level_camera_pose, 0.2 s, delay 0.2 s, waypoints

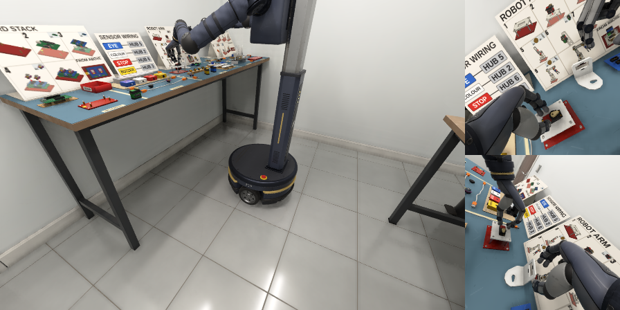R -329 152 1646, -23 97 -11, -86 -26 -44, 34, tips 15 22 125, 24 71 125, 6 71 125, -10 40 66, -22 39 59. L -375 202 1447, 6 99 11, 88 0 -47, 13, tips 15 -32 124, 24 -61 125, 6 -60 125, -10 -40 66, -22 -39 60. Base. Camera 1127, 1 55 83, 100 -2 0
R418538661477597489414474456034t500500500i500500500m500500500r500500500l500500500 L406550612506599511588500453013t500500500i500500500m500500500r500500500l500500500 B500500500

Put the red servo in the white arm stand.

R418538662477597489414474456033t500501500i500499500m500499500 L406553612506599511588500453004t500496500i500505500m500505500 B500500501
